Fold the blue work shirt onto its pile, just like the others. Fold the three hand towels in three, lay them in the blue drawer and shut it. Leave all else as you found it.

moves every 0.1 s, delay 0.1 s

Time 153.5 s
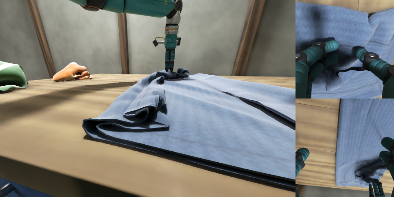C518 R556467292505597522400505504109t500436646i512562647m488562647e615434246 L529502383506597523521476595024t500524646i512483647m488483647e460450333 E525518

L520501496501500500500t500489496i500512496m500512496
L521498495502500500500t500497500i500501500m500501500
L522498495502500499500t500489497i500507498m500507498
L522499495502500499500t500502502i500496502m500496502
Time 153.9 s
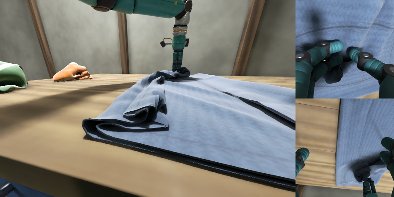C518 R556467292505597522400505504109t500436646i512562647m488562647e615434246 L538502381506597525521474594009t500515644i512489645m488489645e468451331 E525518

L521499495503500499500t500498500i500502500m500502500
L521500495503500499500t500503502i500496501m500496501
L522501495503500499500i500497501m500497501
L522501495504500500500
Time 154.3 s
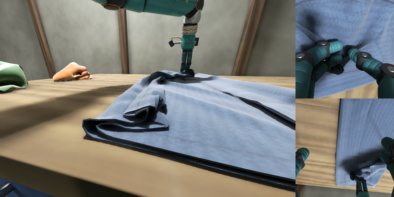C518 R556467292505597522400505504109t500436646i512562647m488562647e615434246 L547502379507596529521471593009t500514645i512489646m488488646e476451329 E525518

L522501495504500499500
L522502495503500497500
L522503495503501497500
L523504495504501496500
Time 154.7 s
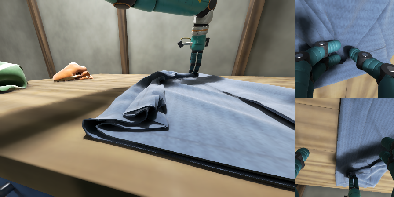C518 R556467292505597522400505504109t500436646i512562647m488562647e615434246 L557503377509594533520465592012t500515645i512486647m488486647e483452326 E525518

L522505495504501495500
L518505495503501495500
L513500496502500496500
L510494496502500498500
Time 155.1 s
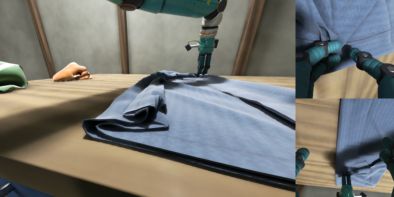C518 R556467292505597522400505504109t500436646i512562647m488562647e615434246 L566505375516591538518459590012t500515645i512486647m488486647e487454324 E525518

L507486496
L504479497501500500500
L503477497
L502481497
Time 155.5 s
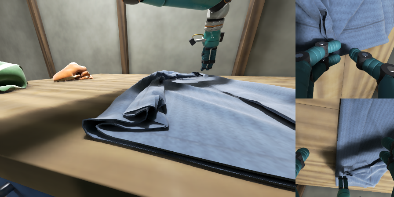C518 R556467292505597522400505504109t500436646i512562647m488562647e615434246 L569498374517590540518458589012t500515645i512486647m488486647e490451322 E525518

L500488498
hold
hold
hold
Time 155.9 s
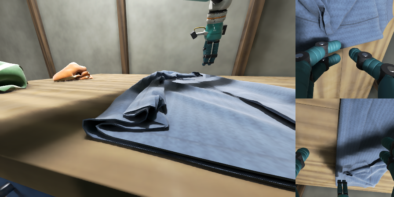C518 R556467292505597522400505504109t500436646i512562647m488562647e615434246 L569493373517590540518458589012t500515645i512486647m488486647e490449321 E525518

hold
B500499501
B501495502
B502489504
B503483506
B504478508
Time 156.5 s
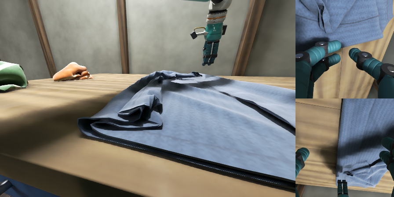C518 R556467292506597522400505504109t500436646i512562647m488562647e615434246 L569493373517590540518458589012t500515645i512486647m488486647e490449321 E525518

B504473510
B505470512
B505468513
B506466513
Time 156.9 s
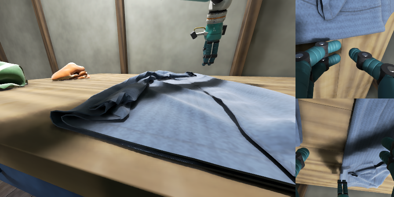C518 R556467292506597522400505504109t500436646i512562647m488562647e614434246 L569493373517590540518458589012t500515645i512486647m488486647e489449322 E525518

B506465514
B506465514
B506466513
B505469512
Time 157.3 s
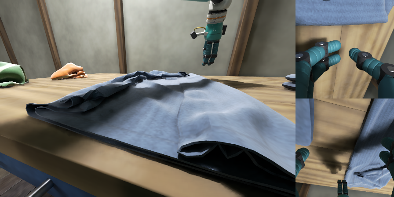C518 R556467292505597522400505504109t500436646i512562647m488562647e613434246 L569493373517590540518458589012t500515645i512486647m488486647e489449322 E525518

B505472511
B504476510
B503480508
B502485506
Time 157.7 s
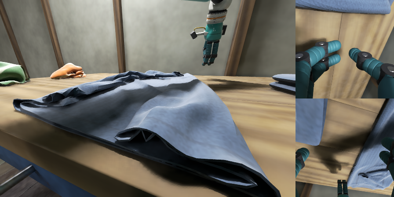C518 R556467292505597522400505504109t500436646i512562647m488562647e614434246 L569493373517590540518458589012t500515645i512486647m488486647e489449321 E525518

B502491503
hold
hold
hold
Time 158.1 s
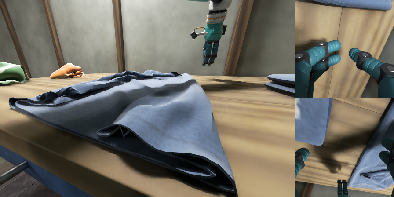C518 R556467292505597522400504504109t500436646i512562647m488562647e615434246 L569493373517590540518458589012t500515645i512486647m488486647e490449321 E525518

hold
hold
hold
hold
E498500
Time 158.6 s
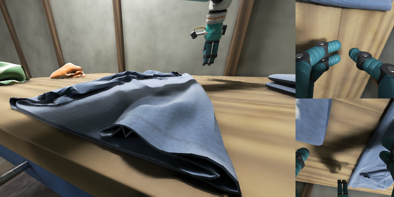C518 R556467292505597522400505504109t500436646i512562647m488562647e615434246 L569493373517590540518458589012t500515645i512486647m488486647e490449321 E525518

E483497
E459492
E442488
E444489
